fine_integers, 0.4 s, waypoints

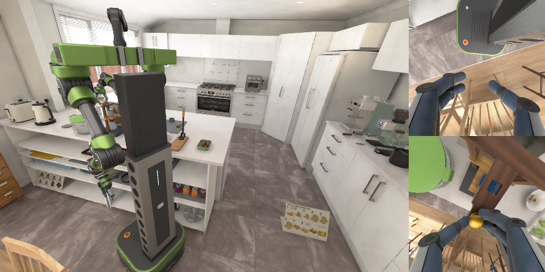R 771 -136 1226, 0 0 -100, -55 -83 0, 16, tips 0 -20 143, 12 11 145, -12 14 145. L 37 220 840, 0 0 -100, -100 0 0, 40, tips 0 29 145, 12 -28 146, -12 -28 146. Base. Camera -902 491 1675, 55 -71 -44, -78 -62 4
77098,-13650,122557,-30077,9021,-43,1576,0,-2027,14342,1152,1118,14491,-1151,1400,14525,3706,21952,84022,-22237,22181,57,3962,0,2881,14504,1152,-2791,14640,-1151,-2790,14641,0,0,0

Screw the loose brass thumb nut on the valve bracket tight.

77114,-13655,122352,-26886,16312,0,9,0,579,13140,1151,-810,13686,-1152,-809,13525,3712,21957,84023,-22230,22174,44,3989,0,2906,14509,1151,-2730,14655,-1151,-2730,14655,8,8,2
